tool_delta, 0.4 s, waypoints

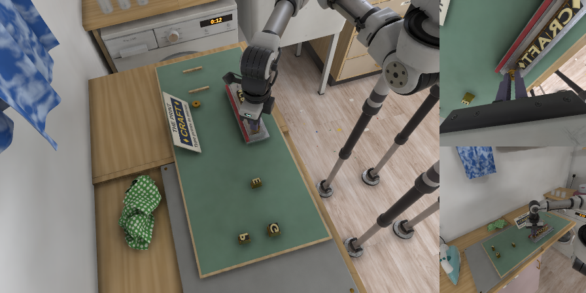R 45 688 507, 0 100 0, 41 0 91, 10. Base. Camera 1624, -7 84 53, 100 8 0

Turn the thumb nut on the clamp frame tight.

R500500500500500394501 B499500500
